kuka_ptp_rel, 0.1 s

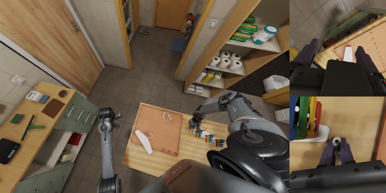R joints 27 56 -115 62 -23 14 131, 67 -490 29, -34 19 -92, 49 87 0, 18. L joints 8 -3 -19 92 -1 -100 21, 453 97 266, 0 0 -100, 0 -100 0, 94. Torso joints 771. Base. Camera 211 -30 1042, 35 -21 -91, -51 -86 0

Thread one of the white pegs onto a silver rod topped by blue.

R: PTP_REL {A1 2.09, A2 4.59, A3 0.37, A4 6.58, A5 -1.87, A6 -2.53, A7 -0.70}
R: GRIP(8.7)
